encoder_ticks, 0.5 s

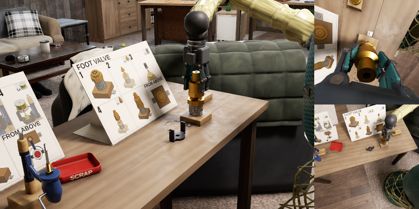R joints 116 46 72 127 106 81 -160, 560 -117 941, 0 0 -100, -84 54 0, 55. Torso joints 530. Base. Camera 595 1180 1382, 8 -93 -37, -100 -7 -3
3373,2573,2872,3498,3250,2969,229,55,530,0,0,2048

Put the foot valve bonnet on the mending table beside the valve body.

3403,2573,2892,3485,3293,2996,217,45,530,0,0,2048
